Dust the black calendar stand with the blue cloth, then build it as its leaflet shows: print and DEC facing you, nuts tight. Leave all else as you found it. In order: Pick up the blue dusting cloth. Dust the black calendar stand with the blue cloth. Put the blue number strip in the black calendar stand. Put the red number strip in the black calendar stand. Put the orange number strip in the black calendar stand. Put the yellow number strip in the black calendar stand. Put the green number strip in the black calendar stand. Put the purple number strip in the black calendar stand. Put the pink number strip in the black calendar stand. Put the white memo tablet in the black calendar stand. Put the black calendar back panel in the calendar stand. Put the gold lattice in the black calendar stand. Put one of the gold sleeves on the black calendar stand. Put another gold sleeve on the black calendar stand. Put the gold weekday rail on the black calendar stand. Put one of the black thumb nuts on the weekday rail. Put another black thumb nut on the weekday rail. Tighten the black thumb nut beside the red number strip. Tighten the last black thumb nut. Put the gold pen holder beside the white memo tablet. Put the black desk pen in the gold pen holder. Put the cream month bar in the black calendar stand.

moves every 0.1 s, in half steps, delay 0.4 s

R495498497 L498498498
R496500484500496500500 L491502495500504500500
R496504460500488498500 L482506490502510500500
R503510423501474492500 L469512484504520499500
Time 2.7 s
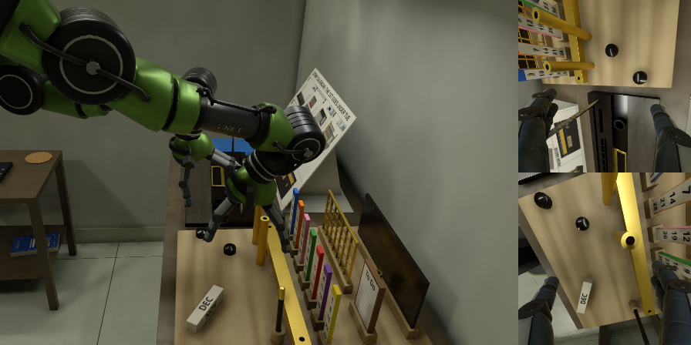C529 R503625420500600500600500495126t500425646i512574647m488574647e448534387 L484625462548588498412548504126t500575645i512426647m488426647e387573466

R512518383502458486500 L461512479504528501500
R522520356503444477500 L455510478506536501500
R531516344504436471500 L455506480508542499500
R536498341504432469500 L458502486508546497500
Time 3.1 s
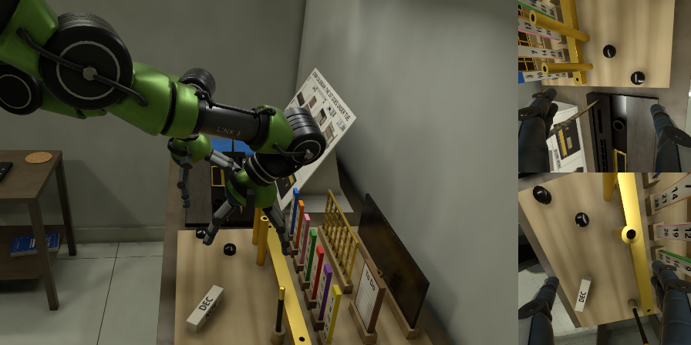C529 R503626416501600500600499501126t500425646i512574647m488574647e446538384 L483626461548588496413548508126t500575645i512426647m488426647e385573466

R540478341504430471500 L464498491508548497500
R540458339502430473500 L469494496508548497500
R540448339501432476500 L474490500510548499500
R540442337499436478500 L476488501510548499500
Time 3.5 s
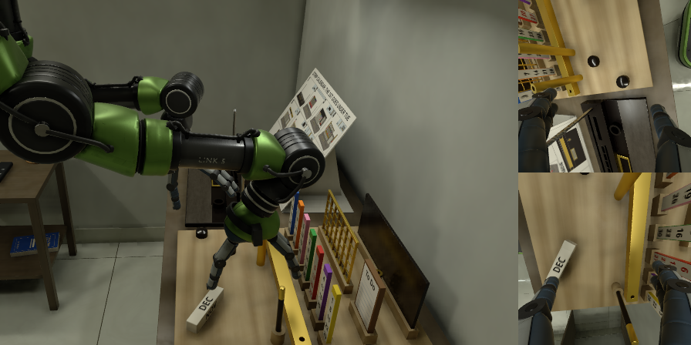C529 R507629396511599504596488527126t500425646i512574647m488574647e439548376 L477627458546588490416547525126t500575645i512426647m488426647e380573467

R538442337497438478500 L480486503510548499500
R514446342494436485500 L482482504508548501500
R473450354489432493500 L483480508508548501500
R425454381482434504500 L484476512508548503500
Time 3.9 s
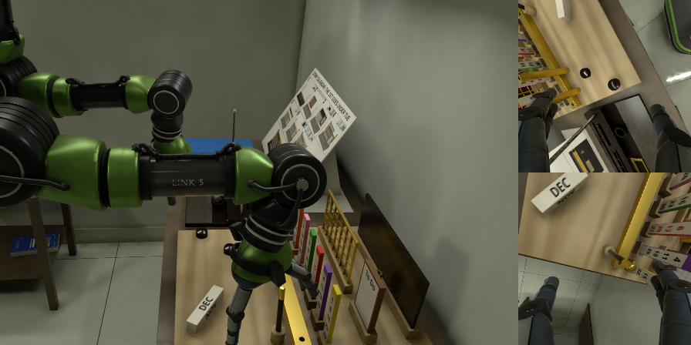C529 R515622369523596515573473562126t500425646i512574647m488574647e429558362 L471626457543588481428546551126t500575645i512426647m488426647e374572468

R381460412478438513500 L484474518510548501500
R354462450473442520500 L485472520510546501500
R342462480471442522500 L487474522508542501500
R360460508475446520500 L489476522506534501500
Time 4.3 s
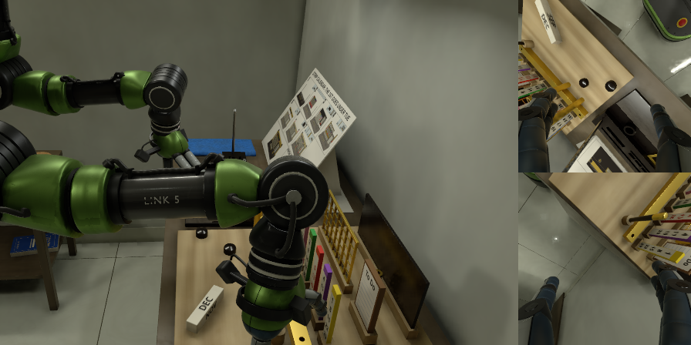C529 R516615348523595520549471582126t500425646i512574647m488574647e426560355 L469624458538589475441544568126t500575645i512426647m488426647e372572468

R395460527480450515500 L493482519504528499500
R434468534487464510500 L494488513504518499500
R467480525493478507500 L497492506
L498496502502504500500
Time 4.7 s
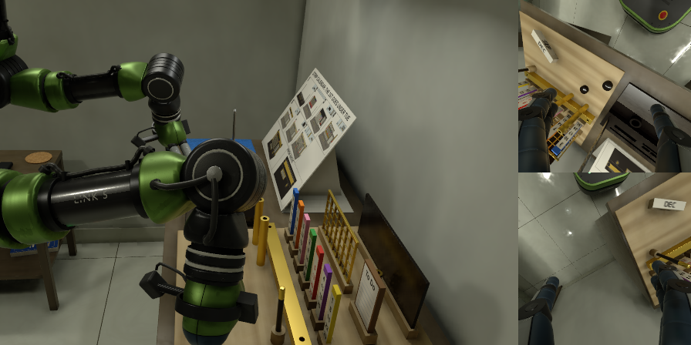C529 R494609339509599512522486597126t500425646i512574647m488574647e410567354 L467620460531591471460540582126t500575645i512426647m488426647e371572467

hold
hold
hold
hold
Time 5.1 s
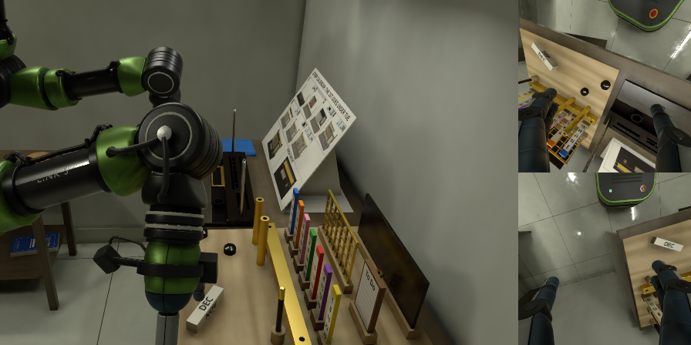C529 R483604343502600505503495600126t500425646i512574647m488574647e399570356 L466618463528591470469538587126t500575645i512426647m488426647e371572467

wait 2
R496500501 L496498501
hold
R496498501
hold
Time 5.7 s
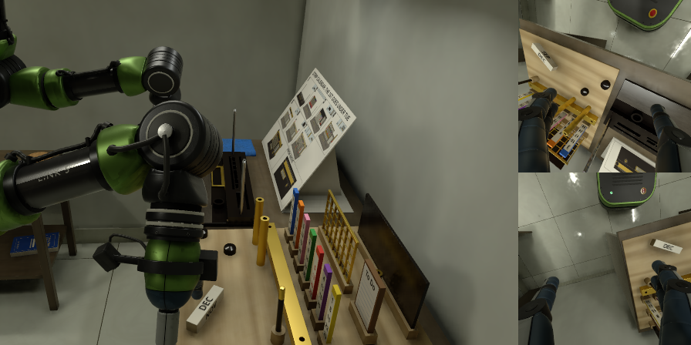C529 R483604343501600506503494600126t500425646i512574647m488574647e399570356 L466618463528591470469538587126t500575645i512426647m488426647e371572467

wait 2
B500501501
B501508504
B502520511
B503535519
B504547526
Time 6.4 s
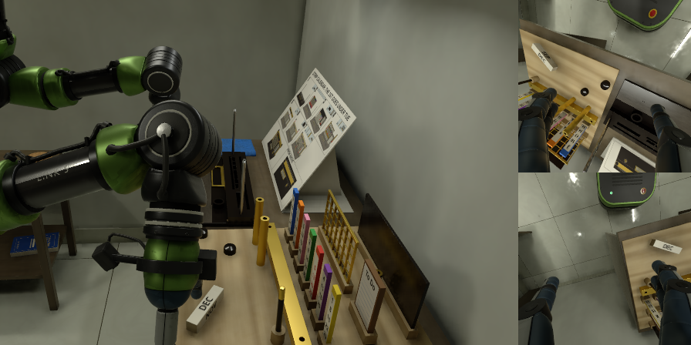C529 R483604343501600506503494600126t500425646i512574647m488574647e399570357 L466618463528591470469538587126t500575645i512426647m488426647e370572467

B505555530
B505560533
B505561533
B504558532
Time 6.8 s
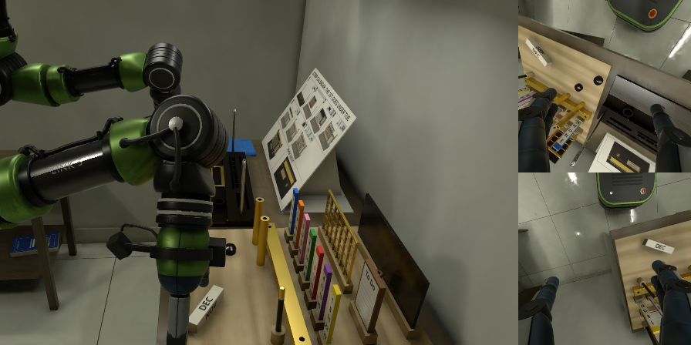C529 R486604356501600506499494600126t500425646i512574647m488574647e404570371 L465617475529591472466538586126t500575645i512426647m488426647e369572480

B504551528
R497500494 B503541523
B503529517
B501516509
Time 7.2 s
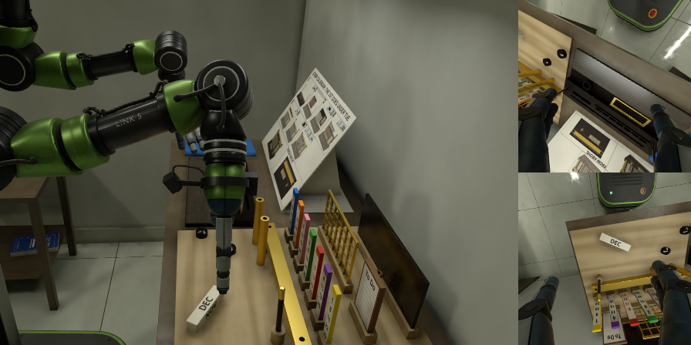C529 R494604391501600505490495599126t500425646i512574647m488574647e409570393 L463618507531591473459538582126t500575645i512426647m488426647e367572499

hold
hold
hold
hold
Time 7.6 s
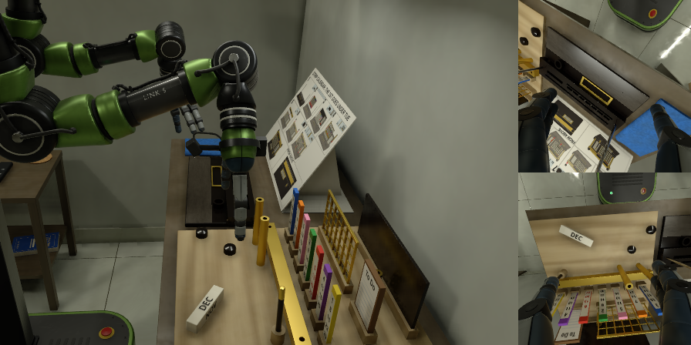C529 R496604418500600505484495599126t500425646i512574647m488574647e412570414 L457618532533591475453539579126t500575645i512426647m488426647e363572517

hold
hold
L498500502
hold
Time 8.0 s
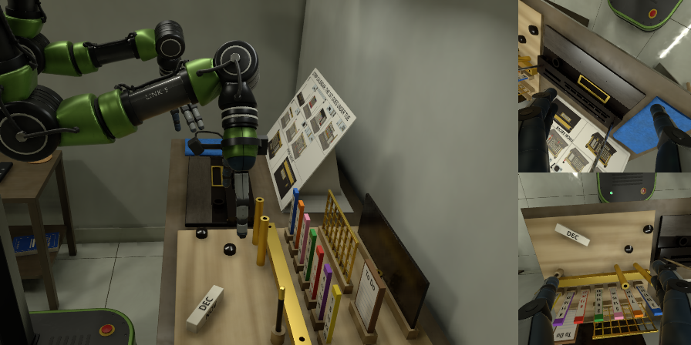C529 R497604418500600506483494598126t500425646i512574647m488574647e412570416 L457618532533591476453538580126t500575645i512426647m488426647e362572518

hold
L511504521505506505500t500495500i500505500m500505500
L527512551510514511500t500488500i500512500m500512500
L549524588519526520500t500488500i500512500m500512500
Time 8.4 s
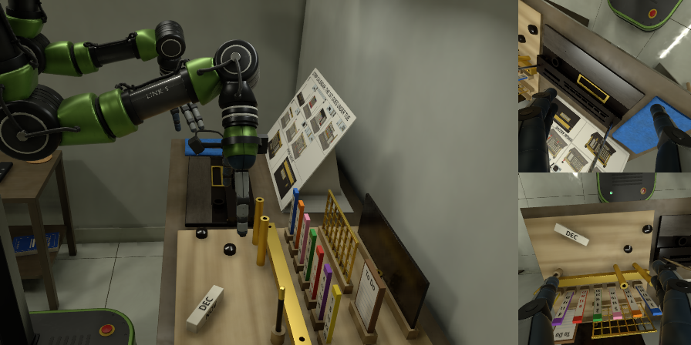C529 R497604419500600506483495598126t500425646i512574647m488574647e412570416 L457618533533591476453538579126t500575645i512426647m488426647e363572518

L563532614526536525500t500489500i500511500m500511500
L571540631530540528500t500489500i500511500m500511500
L574546637530540526500t500489500i500511500m500511500
L569560632532540524500t500489500i500511500m500511500
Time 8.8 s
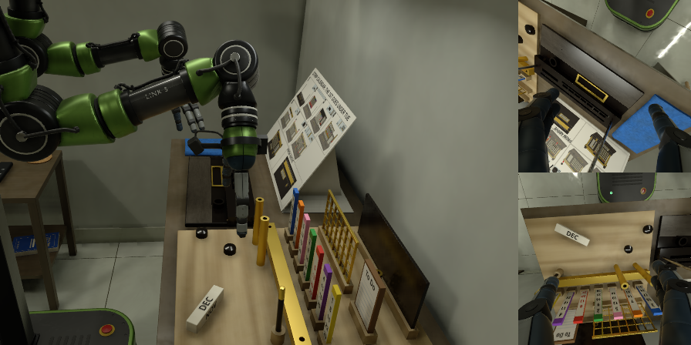C529 R497604419500600506483494598126t500425646i512574647m488574647e412570416 L459618535530592476454536581122t500570646i512431647m488431647e366572519

L561574617531538522500t500489500i500511500m500511500
L545580587527532516500t500497500i500502500m500502500
L530576554520522511500t500486499i500511500m500511500
L514554526t500496500i500504500m500504500
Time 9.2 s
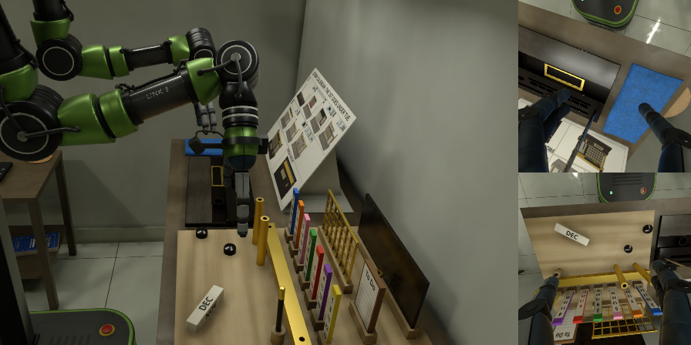C529 R497604419500600506483494598126t500425646i512574647m488574647e412570416 L469625554513598485468519593093t500556646i512446647m488446647e384572523

Lt500487498i500511499m500511499
L500510502504502499500t500502500i500499500m500499500
Lt500503500
Li500496500m500496500
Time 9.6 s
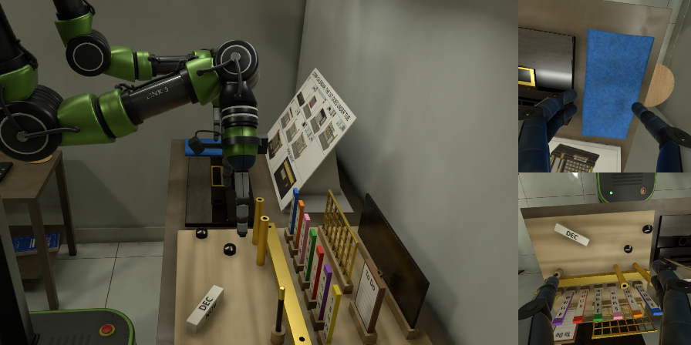C529 R497604419500600506483494598126t500425646i512574647m488574647e412570416 L477637570501600497484503599075t500546646i512454647m488454647e397570528

hold
hold
L498504500
L501508504
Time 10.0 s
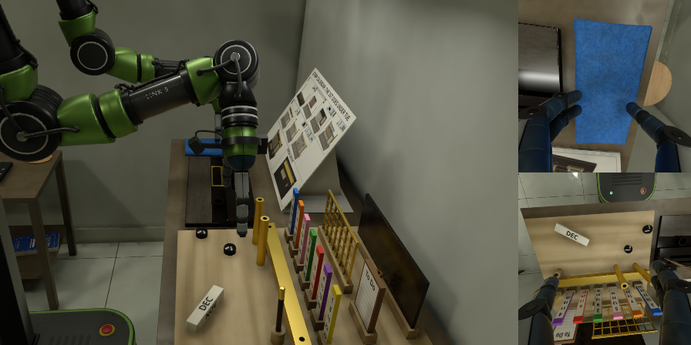C529 R497604419500600506483494598126t500425646i512574647m488574647e412570416 L478640572500600500486500599065t500541645i512459647m488459647e399570528

L501510504
L501512504
L500512500
L500514500
L498514500
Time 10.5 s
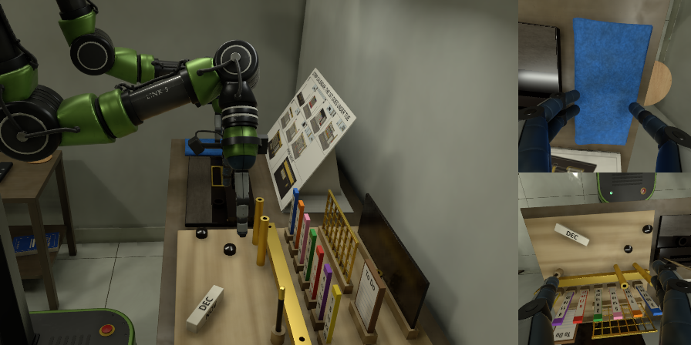C529 R497604419500600506483494598126t500425646i512574647m488574647e412570416 L478641572500600500486500599069t500543645i512457647m488457647e399569528

L498514500
L498514500
L498512498
L500512498
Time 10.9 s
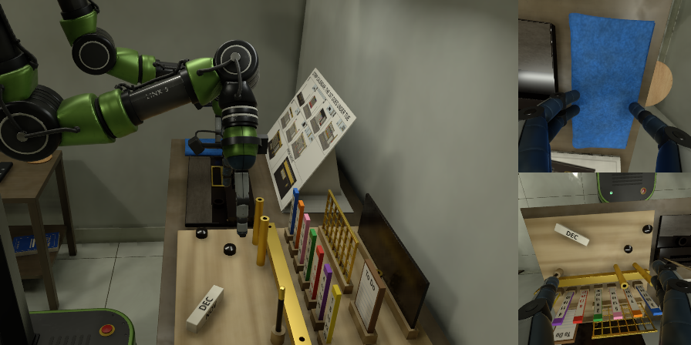C529 R497604419500600506483494598126t500425646i512574647m488574647e412570416 L478643572500600500486500599069t500543645i512457647m488457647e400569528

L500510498
L498510500
L498510500
L498510500
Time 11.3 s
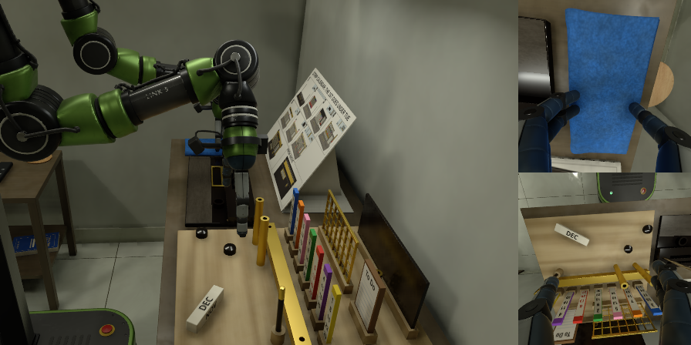C529 R497604419500600506483494598126t500425646i512574647m488574647e412570416 L478646572500600500486500599069t500543645i512457647m488457647e401569529

L498512498
L498498500
hold
L498498500
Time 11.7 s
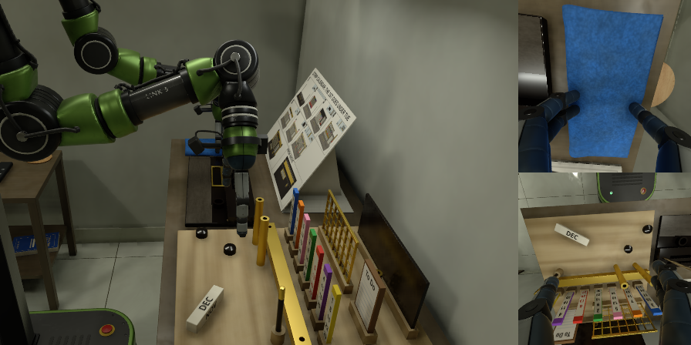C529 R497604419500600506483494598126t500425646i512574647m488574647e412570416 L478647572500600500486500599069t500543645i512457646m488457646e401569529

hold
hold
Li500501500
Lt500495500i500505500m500505500
